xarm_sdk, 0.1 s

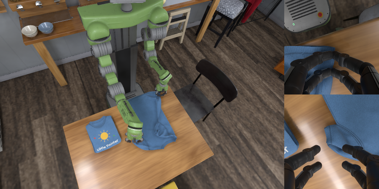R 607 -200 91, 0 0 -100, 42 91 0, 40, tips 18 -28 147, 18 28 147, -18 28 147, -18 -28 147. L 329 170 13, 0 0 -100, 33 94 0, 0, tips 18 6 144, 18 -4 142, -18 -5 143, -18 4 143. Base. Camera 863 -344 1205, -43 27 -86, 44 90 6
right.set_servo_cartesian([606.6, -199.8, 91.1, 179.8, -0.1, 155.1])
right.set_gripper_position(267)
right.move_thumb(18.2, -27.8, 146.6)
right.move_index(18.4, 27.9, 146.6)
right.move_middle(-18.4, 27.9, 146.8)
right.move_ring(-18.4, -27.9, 146.5)
left.set_servo_cartesian([329.3, 170.2, 13.3, -180.0, -0.1, 160.5])
left.set_gripper_position(0)
left.move_thumb(18.3, 5.8, 143.6)
left.move_index(18.4, -4.0, 142.3)
left.move_middle(-18.4, -5.0, 143.1)
left.move_ring(-18.4, 4.3, 142.9)
base.move(0.0, 0.0, 0.0)

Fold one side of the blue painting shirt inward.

right.set_servo_cartesian([606.8, -199.9, 91.1, 179.8, -0.1, 155.1])
right.set_gripper_position(266)
right.move_thumb(18.2, -27.7, 146.6)
right.move_index(18.4, 28.3, 147.1)
right.move_middle(-18.4, 28.0, 147.0)
right.move_ring(-18.4, -27.9, 146.7)
left.set_servo_cartesian([329.0, 169.5, 11.6, -179.9, -0.1, 160.5])
left.move_thumb(18.3, -13.2, 132.2)
left.move_index(18.4, 22.9, 124.8)
left.move_middle(-18.4, 23.3, 124.6)
left.move_ring(-18.4, -24.1, 124.0)
base.move(-0.1, 0.0, 0.0)
